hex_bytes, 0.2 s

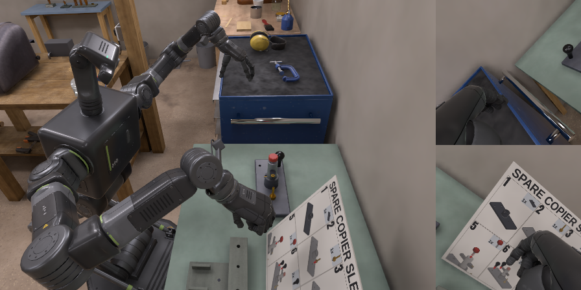R 51 606 433, 1 100 1, 99 -1 -14, 29, tips 15 16 124, 15 77 125, 7 44 74, -10 41 66, -21 39 60. L 39 558 1092, 0 100 0, -95 0 30, 96, tips 15 12 123, 21 -106 124, 4 -106 125, -13 -107 122, -28 -104 102. Base. Camera 1617, -4 64 77, 100 6 0

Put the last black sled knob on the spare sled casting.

5B479787E7FA8088D3B42800800800800800800800800800800800800800800800800800800800800800000800800800800800800800800800800800800800800800800800800
